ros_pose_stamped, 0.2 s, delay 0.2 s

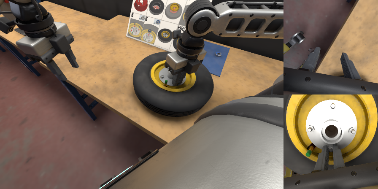R 284 -307 87, 0 0 -100, -8 -100 0, 12. L 466 11 152, 0 0 -100, 65 -76 0, 50. Base. Head -32 54. Camera 102 -39 410, 50 -31 -81, -53 -85 0
right_pose: {position: {x: 0.2837, y: -0.3069, z: 0.0867}, orientation: {x: 0.999, y: -0.042, z: 0.000, w: 0.001}}
right_gripper: {position: 0.0119}
left_pose: {position: {x: 0.4659, y: 0.0106, z: 0.1521}, orientation: {x: -0.938, y: -0.348, z: -0.001, w: 0.001}}
left_gripper: {position: 0.0504}
base: {forward: 0.0000, left: 0.0000, turn_left: 0.000}
head: {pan: -0.557, tilt: 0.943}

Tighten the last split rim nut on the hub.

right_pose: {position: {x: 0.2838, y: -0.3067, z: 0.0867}, orientation: {x: 0.870, y: -0.493, z: 0.000, w: 0.001}}
right_gripper: {position: 0.0000}
left_pose: {position: {x: 0.4658, y: 0.0105, z: 0.1521}, orientation: {x: -0.938, y: -0.347, z: -0.001, w: 0.001}}
